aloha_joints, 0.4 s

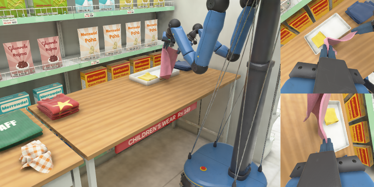R joints -10 2 125 17 -94 -72, 506 -72 1028, 47 38 -79, 88 -13 46, 3. L joints -10 6 134 14 -101 -34, 510 85 1097, 56 -35 -75, -71 -66 -23, 7. Torso joints 737. Base. Camera -518 1423 1454, 64 -66 -40, -72 -69 -1
[-0.175, 0.111, 2.336, 0.250, -1.757, -0.594, 0.07, -0.181, 0.043, 2.186, 0.297, -1.637, -1.252, 0.03, 0.737, 0.000, 0.000, 0.000]

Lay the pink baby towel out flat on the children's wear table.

[-0.173, 0.102, 2.319, 0.229, -1.732, -0.821, 0.08, -0.224, 0.048, 2.227, 0.179, -1.657, -1.253, 0.00, 0.737, 0.000, 0.000, 0.000]
